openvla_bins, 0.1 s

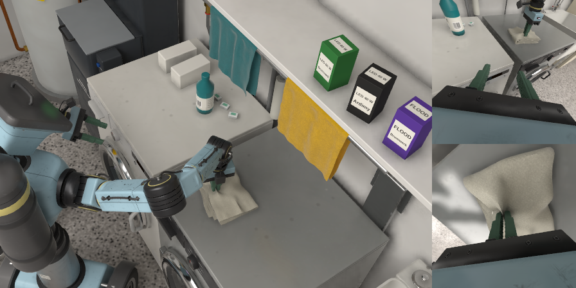R -1 148 1676, -4 64 77, 95 -21 22, 6. L -395 -37 1671, 88 32 35, -6 81 -58, 58. Camera 1422, 3 -64 -77

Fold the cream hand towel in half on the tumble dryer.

127 128 128 128 128 128 14 128 128 128 128 128 128 135
